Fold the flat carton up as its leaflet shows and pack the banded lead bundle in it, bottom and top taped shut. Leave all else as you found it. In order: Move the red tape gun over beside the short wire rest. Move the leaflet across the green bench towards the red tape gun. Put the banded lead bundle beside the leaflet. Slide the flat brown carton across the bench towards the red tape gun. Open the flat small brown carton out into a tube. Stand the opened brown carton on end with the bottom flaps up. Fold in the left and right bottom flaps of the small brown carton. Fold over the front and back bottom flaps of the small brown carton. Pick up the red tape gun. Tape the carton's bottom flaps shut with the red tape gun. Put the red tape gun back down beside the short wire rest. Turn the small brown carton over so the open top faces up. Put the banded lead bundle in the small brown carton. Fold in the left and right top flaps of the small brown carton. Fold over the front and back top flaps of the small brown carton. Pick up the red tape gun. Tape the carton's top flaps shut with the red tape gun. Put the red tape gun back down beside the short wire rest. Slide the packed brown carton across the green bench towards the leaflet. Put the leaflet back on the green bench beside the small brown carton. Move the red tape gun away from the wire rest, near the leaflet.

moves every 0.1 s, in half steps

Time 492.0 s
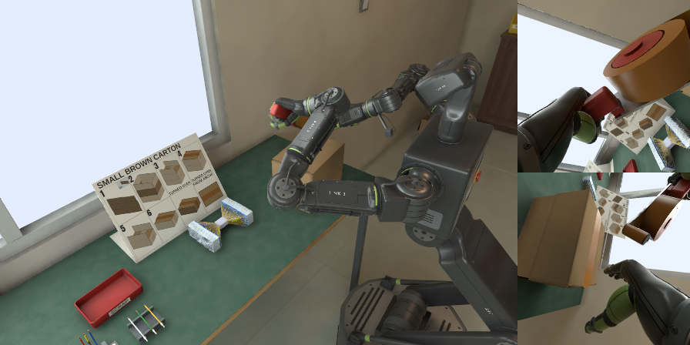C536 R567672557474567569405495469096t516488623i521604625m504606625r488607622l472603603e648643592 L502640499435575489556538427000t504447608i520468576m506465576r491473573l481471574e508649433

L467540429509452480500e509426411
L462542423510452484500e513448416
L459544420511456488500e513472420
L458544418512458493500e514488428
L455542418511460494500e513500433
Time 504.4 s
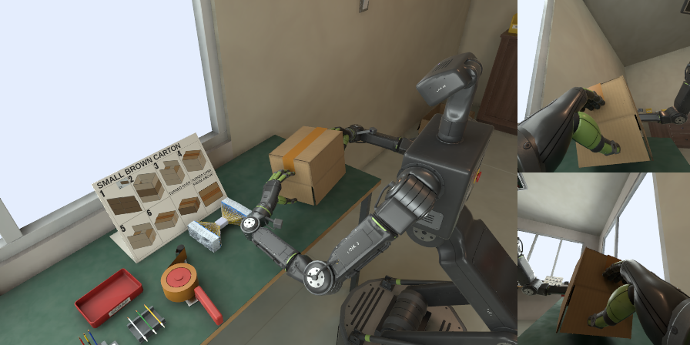C536 R567702567457529414446416498082t515498624i521595626m504594625r488596622l473596606e659713569 L519702506574529560510585448080t515502625i520407626m504408625r487404621l472404606e532711412

R501486476480494468500i501505499m499508501e514508492 L525482506472506474500i501493499m500489500e517516499
R500490477480494468500e518498501 L523486507473506473500m500489500e516516498
R501490479480494468500m499508501 L523488507473506473500i502493499m500488500e509506493
R501490479480494468500 L525488506473506473500i502494499
R500490477478494466500e516496500 L525488506473506473500m500490501
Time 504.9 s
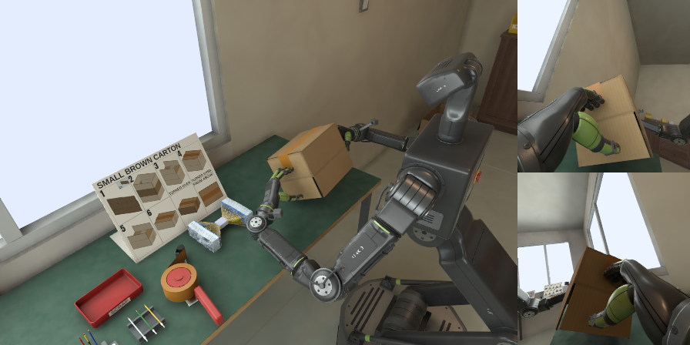C536 R569699566464519409426435516084t515498624i521597626m504595625r488596622l473596606e665713568 L520698505581520555531565431084t515502625i521403625m504404625r487404621l472404606e536714408

R500490477478492466500e510500500 L523490507473506473500m500490501
R498488478478492469500e512492506 L523488507473508473500
R498488481478492469500m498508501 L522488508473508473500
R498486481478492469500i502502499 L522486508474508470500i501498499e493490491
R497488480478492469500 L522488508474508470500e496494495
